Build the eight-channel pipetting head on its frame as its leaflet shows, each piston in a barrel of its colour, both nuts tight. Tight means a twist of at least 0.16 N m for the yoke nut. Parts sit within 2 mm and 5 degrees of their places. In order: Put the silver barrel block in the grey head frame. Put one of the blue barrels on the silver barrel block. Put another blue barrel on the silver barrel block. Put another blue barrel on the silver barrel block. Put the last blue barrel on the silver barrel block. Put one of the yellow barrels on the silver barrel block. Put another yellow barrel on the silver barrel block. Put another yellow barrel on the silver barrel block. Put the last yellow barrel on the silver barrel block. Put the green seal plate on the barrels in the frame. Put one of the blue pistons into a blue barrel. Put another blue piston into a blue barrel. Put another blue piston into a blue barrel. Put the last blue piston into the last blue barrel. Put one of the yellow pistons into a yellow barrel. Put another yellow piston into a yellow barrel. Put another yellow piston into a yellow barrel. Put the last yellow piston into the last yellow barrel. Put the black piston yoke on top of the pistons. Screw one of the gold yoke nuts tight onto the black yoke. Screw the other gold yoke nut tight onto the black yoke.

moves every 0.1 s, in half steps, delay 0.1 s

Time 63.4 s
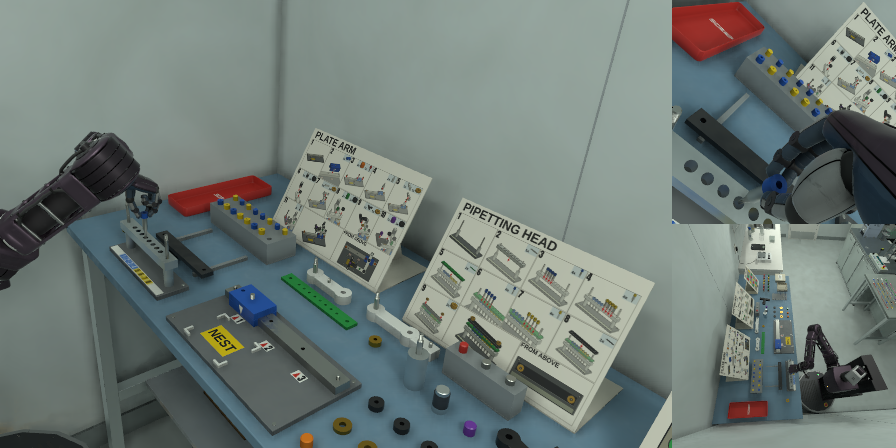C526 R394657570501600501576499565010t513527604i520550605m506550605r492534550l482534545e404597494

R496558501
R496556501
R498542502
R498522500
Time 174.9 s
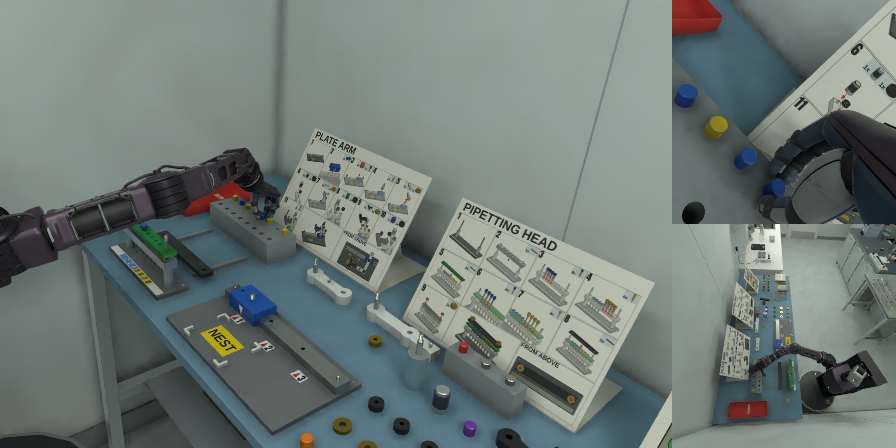C526 R457675616500600500566500575015t513525604i520552606m506552606r492534555l482533550e416627536

Rt500504500i500493500m500494500
Ri500493499m500498499
Rt500503499i499497499m499497499
R498496500t500504499i499499499r500500499l500500499
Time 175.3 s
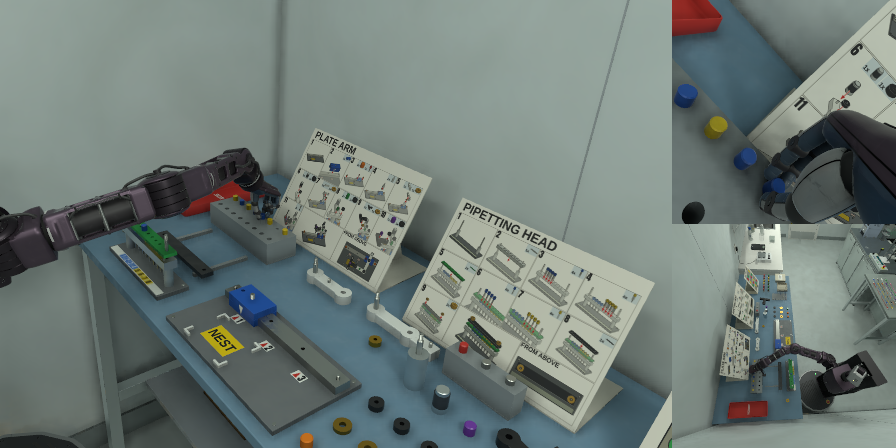C526 R457675616500600500566500575008t513526605i521547606m506548606r492534555l482533550e416627536

R498478500r500500498l500500498
R496456497
R487438492
R478432485
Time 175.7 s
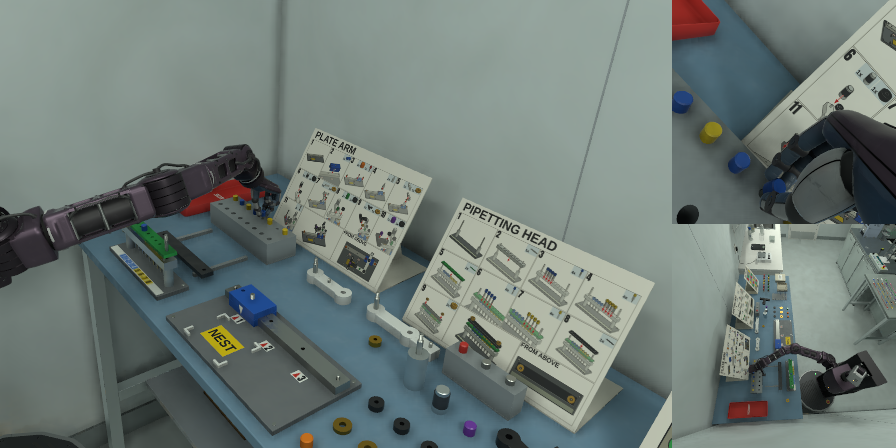C526 R457671616500600500566500575008t513526605i520547606m505548606r492534554l482533549e416626536

R467450473
R460474466
R471494474
hold
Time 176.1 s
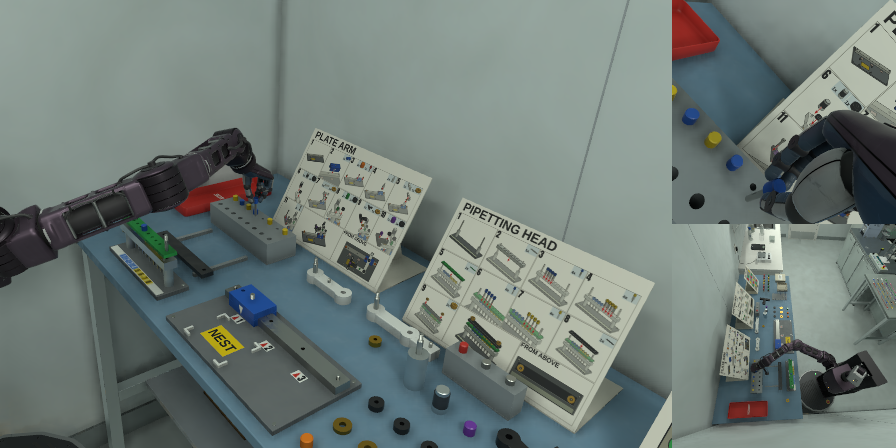C526 R452661611500600500566500575008t513526605i520547606m505548606r492534553l482533548e417620529

R494500499
hold
hold
R476492486500502500500
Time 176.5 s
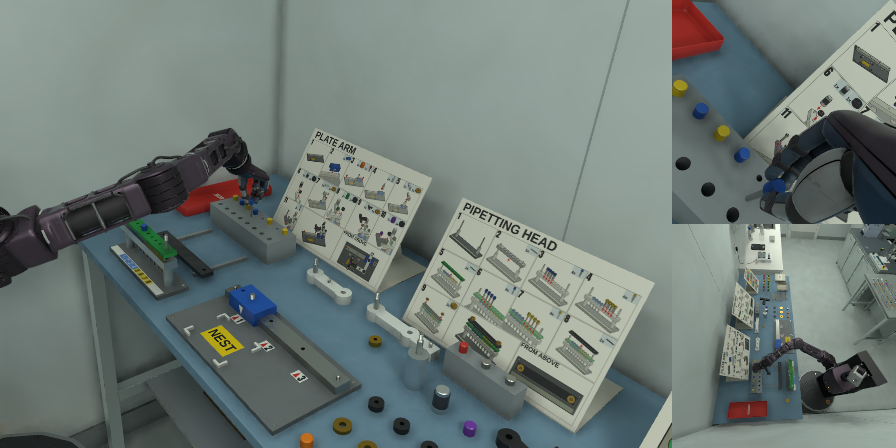C526 R450661610500600500566500575008t513526605i520547606m505548606r492534553l482533548e417619527

R454486471e501474462
R428478455500504500500
R411474445500506500500
R403472442500506500500
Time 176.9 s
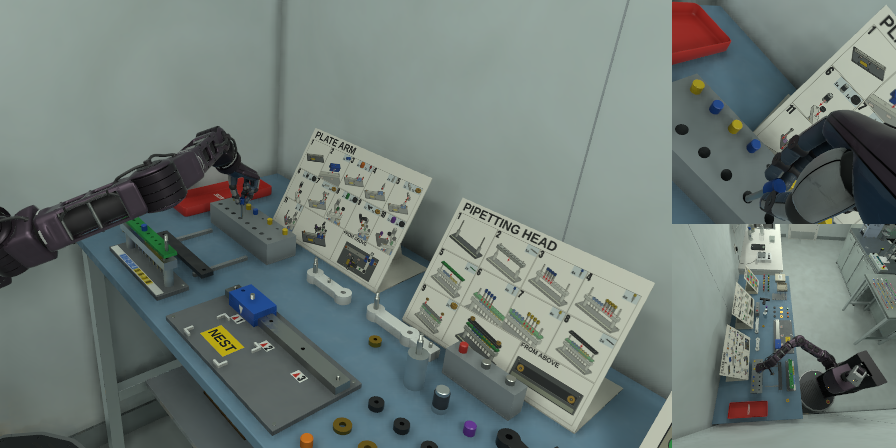C526 R443659605500600500567500574008t513526605i520547606m505548606r492534553l482533548e417615520

R401470442498506500500
R401470442498506502500e491470452
R401470442498508502500e488468458
R401472442e479460461
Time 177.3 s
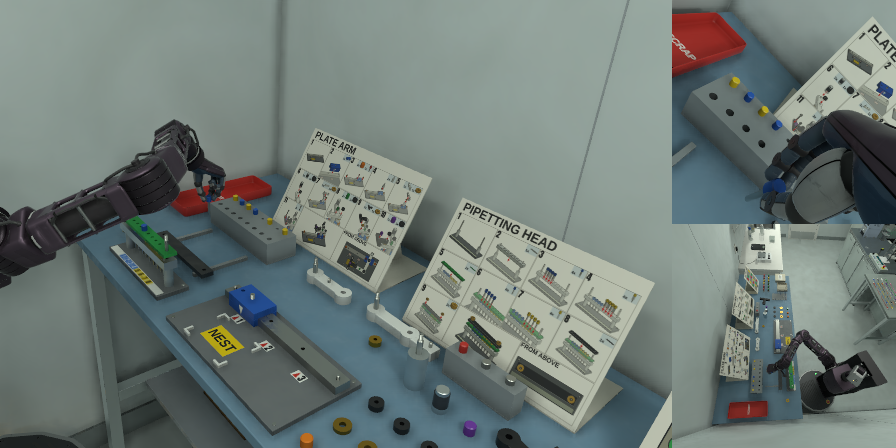C526 R424654594501600501570499571008t513526605i520547606m505548606r492534553l482533548e416610509

R401472442498506502500e473454464
R401472440498506502500e472458470
R403476442498506500500e467454473
R413492447498506500500e465454479
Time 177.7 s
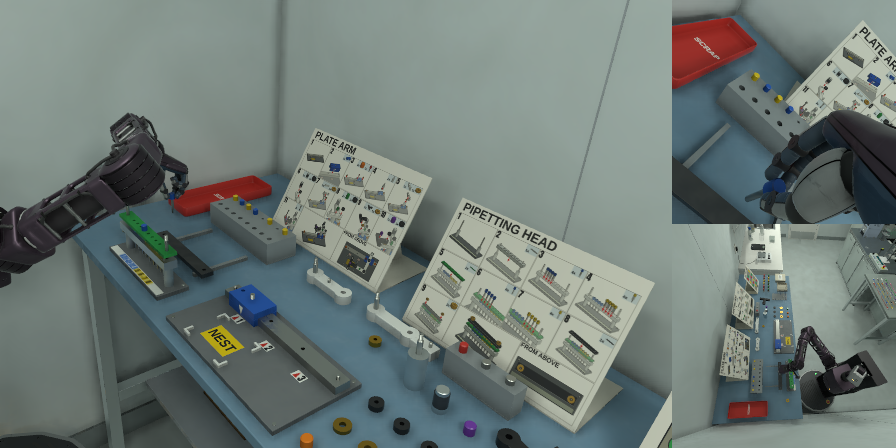C526 R404648582500600501574499568008t513526605i520547606m505548606r492534553l482533548e412602502

R429510458498506502500e471466488
R457530476e490488501
R481538491e503502508
R496530501
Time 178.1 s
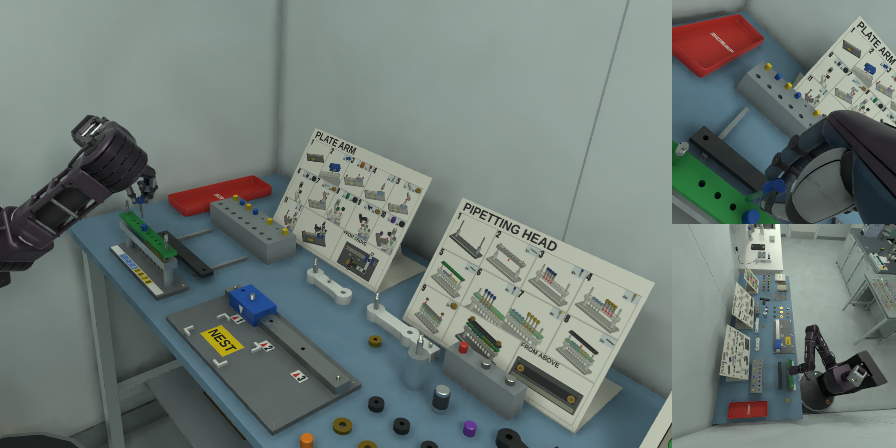C526 R390649573500600500576499565008t513526605i520547606m505548606r492534553l482533548e406595499

R498512502
hold
hold
hold
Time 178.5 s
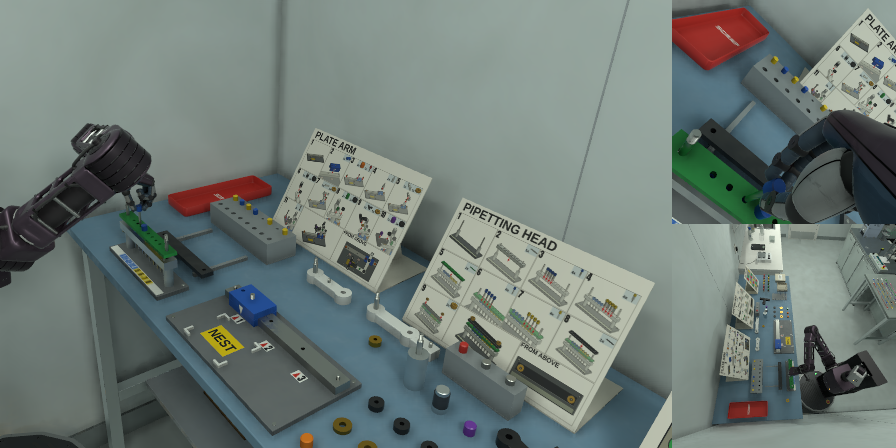C526 R390653573500600500576500565008t513526605i520547606m505548606r492534553l482533548e407596501

R500500502
hold
R500506502
R498512502
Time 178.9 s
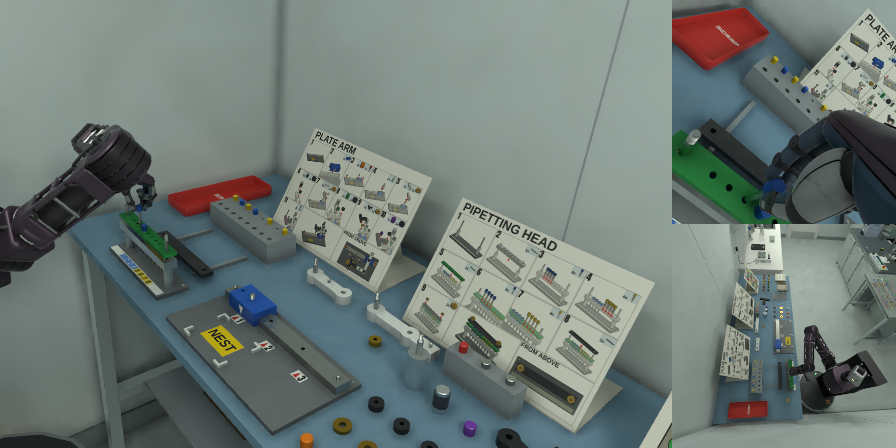C526 R390653573500600500576500565008t513526605i520547606m505548606r492534553l482533548e407596501

R498510500
hold
hold
hold
R498512502
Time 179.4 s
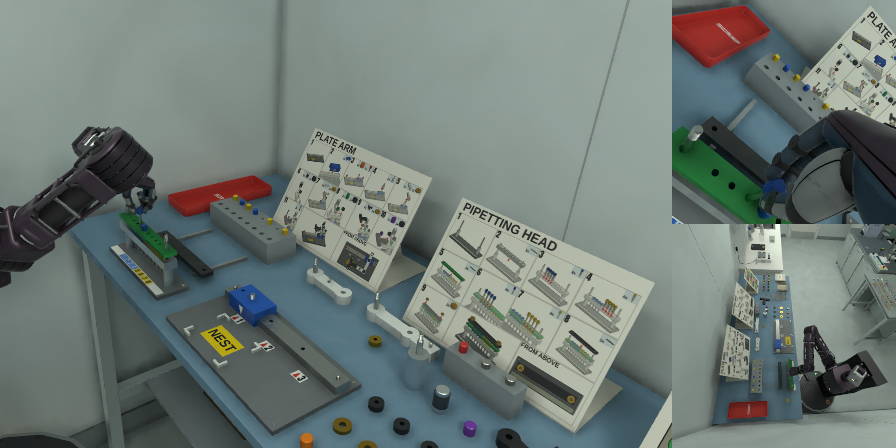C526 R390655573500600500576500565008t513526605i520547606m505548606r492534553l482533548e408596501

R499524504
R499536504
R497538504
R498534502
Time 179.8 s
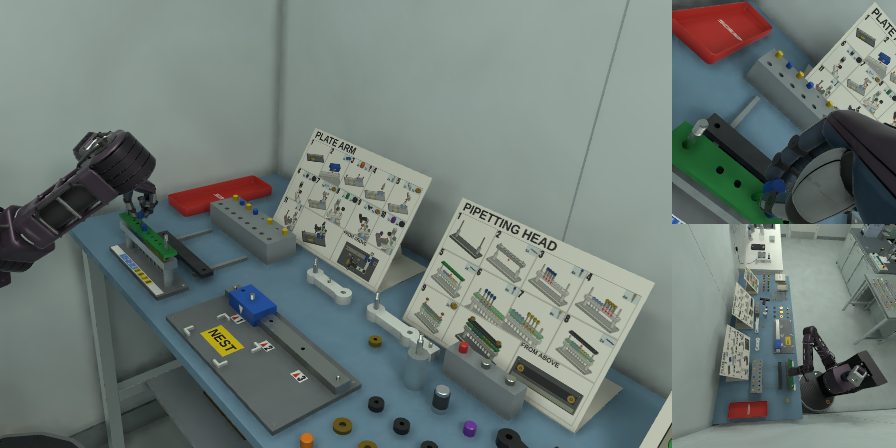C526 R390659574500600500576500565008t513526605i520547606m505548606r492534553l482533548e409598503

R498524500
R498512500
hold
hold
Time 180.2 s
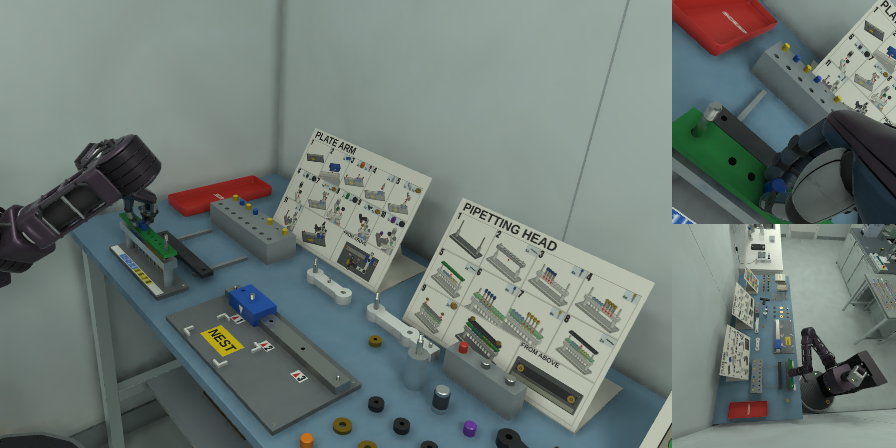C526 R390664574500600500576500565008t513526605i520547606m505547606r492534553l482533548e410599505

Rt499503499m500499499r500500499l500500499
R498498502t500501500i500499500m500499500l500500499
R501476504t500499500i500501500m500501500r500500501l500500501e492490487
R511456510t500497500i500503500m500503500r500500501l500500501e491488480
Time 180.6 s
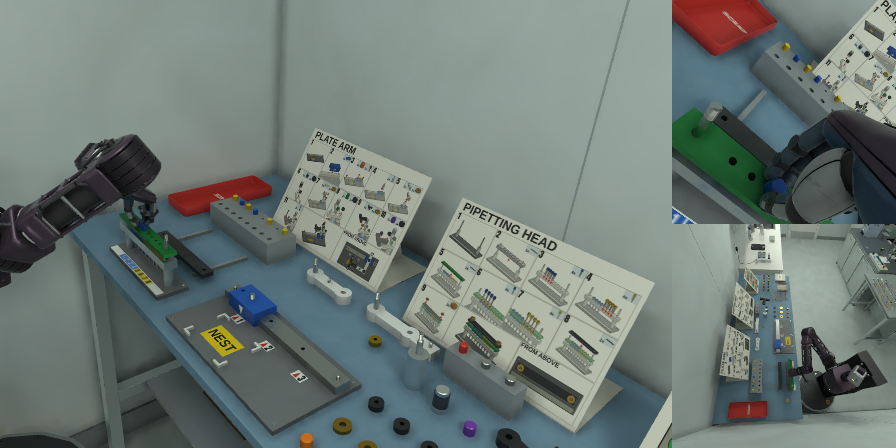C526 R390664574500600500576500565009t512526605i520547606m505548606r492534553l482533548e410599505

R536462529500498498500t500495500i500506500m500505500e501500490
R565484554500494498500t500492499i500511500m500510500r500500501e513516508
R583504568500494500500t500496500l501500501e519526523
R589512573500494500500t500499500r500500501
